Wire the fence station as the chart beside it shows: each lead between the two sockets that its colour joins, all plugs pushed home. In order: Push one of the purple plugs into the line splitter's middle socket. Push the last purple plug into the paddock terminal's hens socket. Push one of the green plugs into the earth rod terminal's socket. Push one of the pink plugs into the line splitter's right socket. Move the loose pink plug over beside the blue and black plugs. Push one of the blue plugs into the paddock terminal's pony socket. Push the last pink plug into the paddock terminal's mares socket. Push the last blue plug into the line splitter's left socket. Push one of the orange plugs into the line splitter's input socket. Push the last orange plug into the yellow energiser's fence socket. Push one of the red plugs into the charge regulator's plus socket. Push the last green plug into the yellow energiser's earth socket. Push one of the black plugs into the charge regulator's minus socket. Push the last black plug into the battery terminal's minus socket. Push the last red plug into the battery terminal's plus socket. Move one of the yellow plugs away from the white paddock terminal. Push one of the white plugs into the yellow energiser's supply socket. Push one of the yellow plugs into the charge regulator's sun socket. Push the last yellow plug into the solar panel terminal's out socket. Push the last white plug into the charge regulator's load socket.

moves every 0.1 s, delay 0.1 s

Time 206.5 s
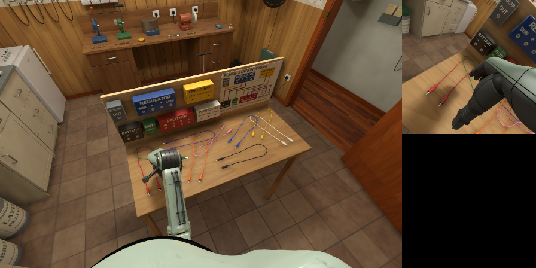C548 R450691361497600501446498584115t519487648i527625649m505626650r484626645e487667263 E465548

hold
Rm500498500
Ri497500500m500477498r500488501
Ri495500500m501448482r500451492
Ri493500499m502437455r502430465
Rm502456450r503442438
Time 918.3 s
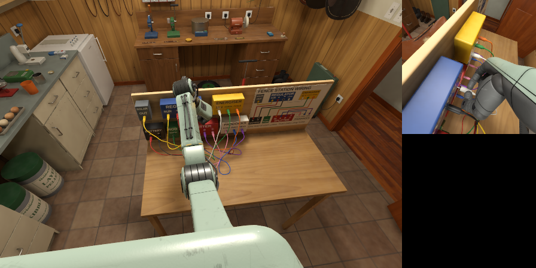C548 R494659422471590532595530504000t523541629i525566631m508554577r487552569e497625317 E583548

R500500503t502508496i501493496r500500499
R500500503t502509496i501492496m500500499
R500501503t502510495
Ri502491495
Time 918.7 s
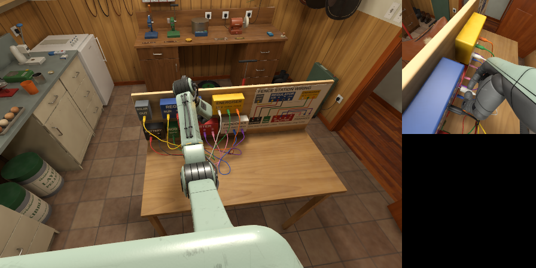C548 R494659423471590532595530504000t523541629i525566631m508554576r487552567e497624317 E583548

hold
hold
Rt502509496i501492496
Rt501504498i500496498
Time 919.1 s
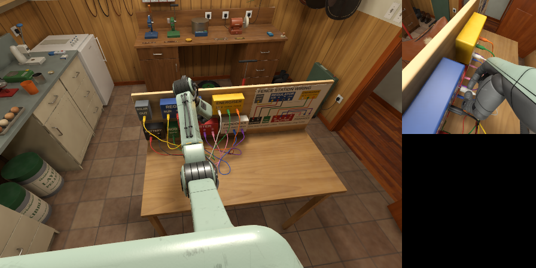C548 R494659423471590532595530504000t523541628i525566631m508554576r487552567e497624318 E583548

Rt500499500i501500500
Ri500501500
Rt500499500
Rt500499500i499502500
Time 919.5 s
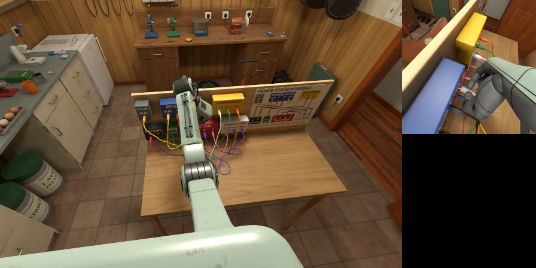C548 R494659423471590532595530504001t523540629i525566631m508554576r487552567e497624318 E583548

Rt501498500i500503500
Rt500494500i499507500m500499502r500499502
Rt500493500i499508499m500499507r500498506
Rt499497500m500498509r500497508
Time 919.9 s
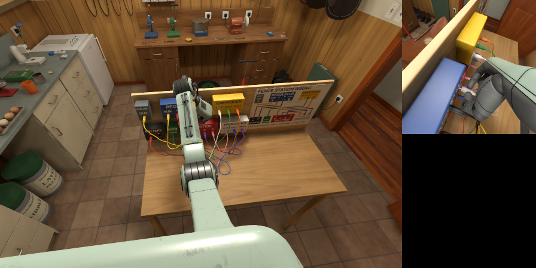C548 R494659423471590532595530504005t523538628i524571631m508554576r487551568e497624317 E583548

Rm500499509r500498508
Rt500503500m499500506r500499506
Rm499501504
R500500498501500500500t500502500i500499500r500500502
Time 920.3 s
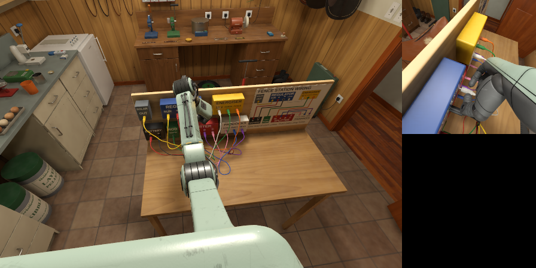C548 R494659423471590532595530504010t522535628i523576630m508552587r487548578e497624317 E583548

R500501496503500500500
R500503494505500501500m500500501
R500502494505500501500
R500503493505500500500
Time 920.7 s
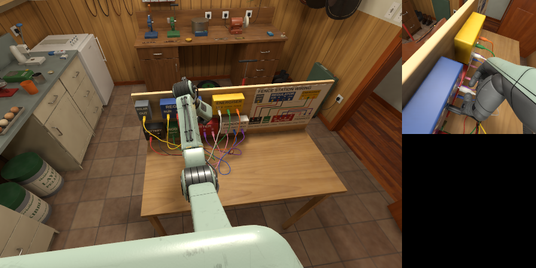C548 R494660422470589535595530505008t522537628i524576631m508552589r487548579e497628314 E583548

R500503494505500500500
R500502496503500501500
hold
hold
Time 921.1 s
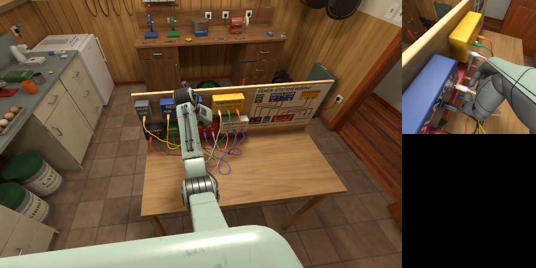C548 R494661420470586541595530507008t522537628i524576631m508552589r487548579e498634310 E583548

Rt500499500
R499499499t500503500i501496500
Rt500504500i501495500
Ri501495500
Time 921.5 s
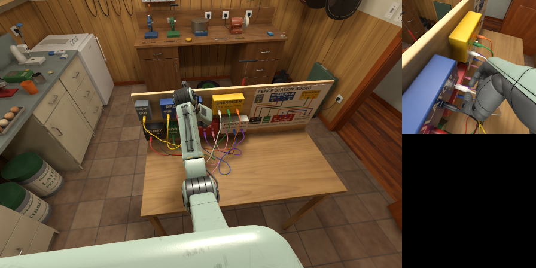C548 R494660420470586541595530507006t522538629i524574631m508552589r487548579e498634310 E583548

Rt500502500i500495500
Rt500502500i500495500
Rt500503500i500495500
Rt500504500i501495500
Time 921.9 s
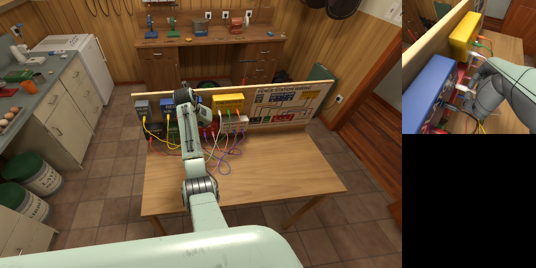C548 R494660420470586541595530507000t523541629i525568631m508552589r487548579e498634310 E583548

Rt500504500i501495500
Rt500502499i500497499
Rt501505497i501494496m500500497r500501497
R499500502t501508496i502491495m500500496r500500496
R499499503t501509496m500500496
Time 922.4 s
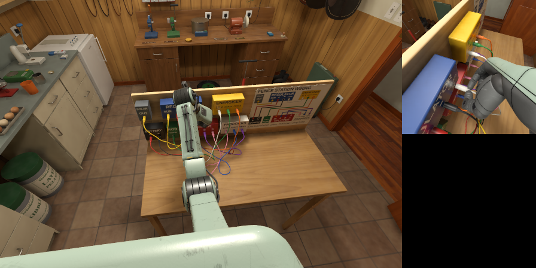C548 R494660420470586541595530507000t522543629i525565631m508552589r487549579e498634310 E583548

R499498504i501491495m500500496r500500497
R498498505t501510496i501490495m500500496r500500497
R498498506t502511495i502489494m500500496r500500497
R498499506t502511495m500500496r500501497
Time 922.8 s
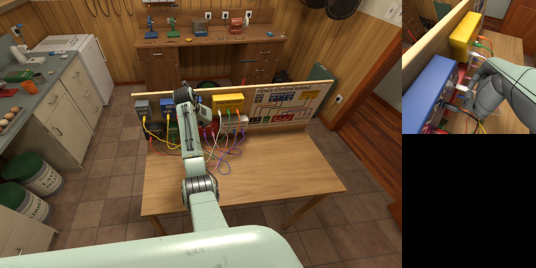C548 R494660421470586541595530507000t522544629i525564631m508552583r487549574e497633311 E583548

R498499507m500500496r500501497
R497499508m500500497r500501497
R497499508m500501497r500501497
R496498508
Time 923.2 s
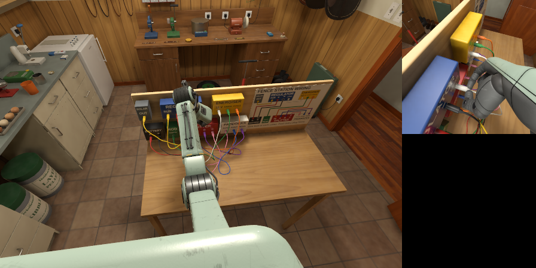C548 R494660422470586541595530506000t522544629i527565631m508553578r487550570e497632312 E583548

hold
Rr500501499
hold
hold
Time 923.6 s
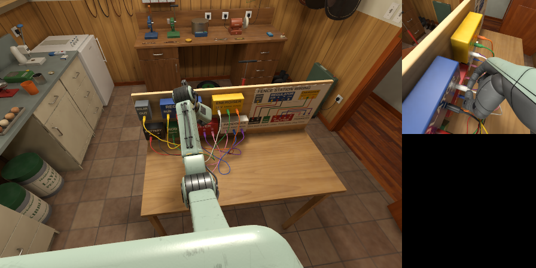C548 R494660423470586541595530506000t522544629i527565631m508554576r487551568e497632313 E583548

R497499506
R498499504
R499500503
R499500501
R499499500
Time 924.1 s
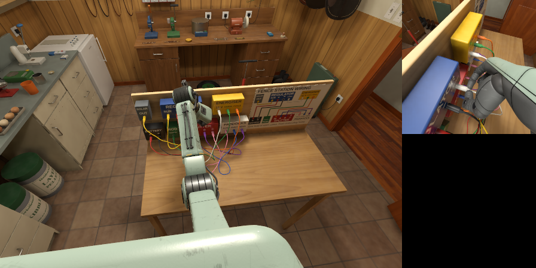C548 R494660422470586541595530506000t522544629i527565631m508554576r487551567e497632312 E583548

R499499499
hold
hold
Rt500509495i500490494m500500501r500500501
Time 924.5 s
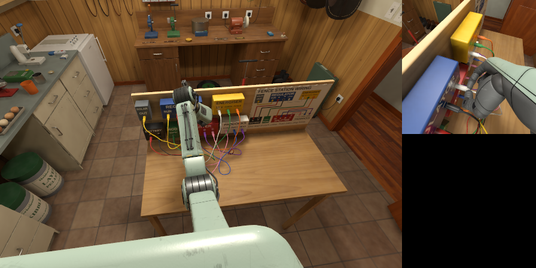C548 R494660421470586541595530506000t523544629i527565631m508554576r487551567e497633311 E583548

R500499501t500502498i499498497m500499506r500498505
Rt500495499i499508499m500501509r500500508
Rt500492500i498511500m500499511r500498510
Rt500492500i498511500r500498507
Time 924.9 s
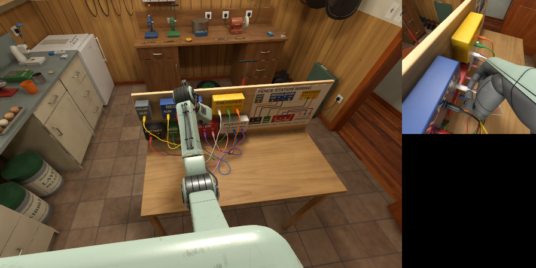C548 R494660422470586541595530507000t522543628i525567630m508553582r487550572e498632311 E583548

Rt500496501i499505500m500499504
hold
hold
R500498498
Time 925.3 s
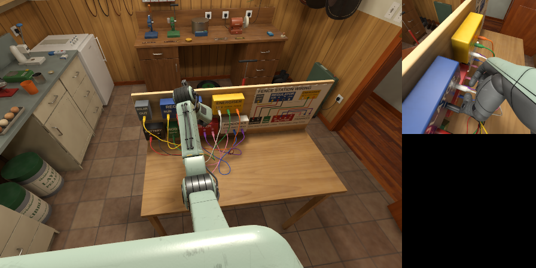C548 R494660422470586541595530507009t522536629i524577630m508552589r487548579e498632311 E583548

R501495496
R504491493
R506487490
R508483486500499499500
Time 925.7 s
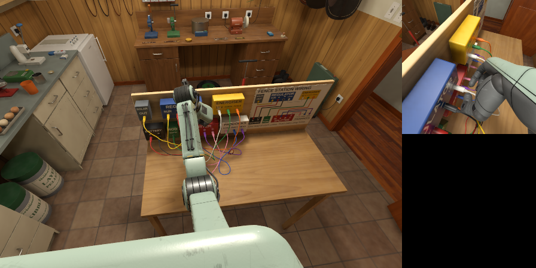C548 R495657419470586541595530507009t522536629i524577630m508552589r487548579e498633310 E583548

R510481483500498499500
R512480480500496499500
R513481479500495498500
R513483480500494497500
